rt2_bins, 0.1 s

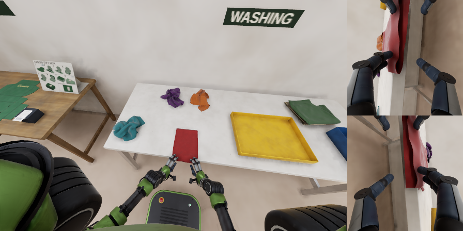R 373 -85 -19, 82 47 -33, 38 0 93, 56, tips 0 -34 146, 12 34 147, -12 46 147. L 374 37 -19, 82 -47 -34, -38 0 -93, 56, tips 0 33 146, 12 -33 147, -12 -46 146. Base. Head 8 52. Camera 105 11 861, 61 9 -79, 14 -99 0

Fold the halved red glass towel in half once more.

0 128 128 131 128 128 128 159 128 131 129 128 124 129 128 126 128 129 128 130 128 128 128 153 128 126 129 128 132 129 128 127 128 128 128 128 128 128
